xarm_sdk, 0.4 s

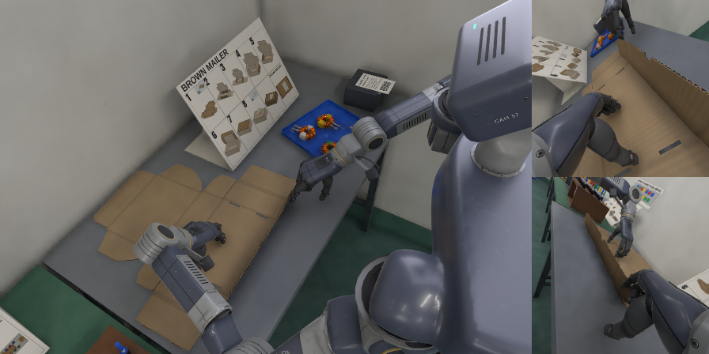R 374 -157 43, 19 19 -96, 68 68 27, 50, tips 16 2 125, 15 92 126, 6 43 74, -10 40 66, -21 39 60. L 532 98 15, 1 -1 -100, 3 100 -1, 89, tips 15 6 124, 21 -98 125, 3 -98 124, -12 -99 122, -28 -99 105. Base. Camera 105 477 922, 35 -56 -75, -88 -47 -6
right.set_servo_cartesian([374.3, -157.4, 42.8, 164.4, 0.0, 134.9])
right.set_gripper_position(446)
right.move_thumb(16.1, 2.4, 124.5)
right.move_index(15.1, 92.0, 125.6)
right.move_middle(6.3, 43.4, 74.0)
right.move_ring(-9.6, 39.8, 66.0)
right.move_little(-21.4, 39.3, 59.5)
left.set_servo_cartesian([531.5, 98.4, 15.4, -179.4, 0.8, 178.3])
left.set_gripper_position(788)
left.move_thumb(14.7, 6.1, 123.8)
left.move_index(20.6, -98.2, 125.4)
left.move_middle(2.7, -97.6, 123.8)
left.move_ring(-12.4, -98.8, 121.6)
left.move_little(-28.2, -99.2, 105.1)
base.move(0.0, 0.0, 0.0)

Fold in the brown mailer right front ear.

right.set_servo_cartesian([416.2, -130.7, 59.9, 170.1, 0.2, 123.4])
right.set_gripper_position(448)
right.move_thumb(15.3, 2.1, 124.9)
right.move_index(15.1, 92.1, 125.6)
right.move_middle(6.3, 43.4, 74.4)
right.move_ring(-9.7, 40.3, 65.9)
right.move_little(-21.2, 39.6, 59.6)
left.set_servo_cartesian([528.4, 100.3, 0.5, -180.1, -0.2, 177.8])
left.set_gripper_position(770)
left.move_thumb(15.3, 3.8, 124.6)
left.move_index(21.1, -97.1, 125.5)
left.move_middle(4.4, -98.4, 125.2)
left.move_ring(-12.5, -99.4, 121.6)
left.move_little(-28.1, -100.1, 105.0)
base.move(-0.1, 0.0, 0.0)
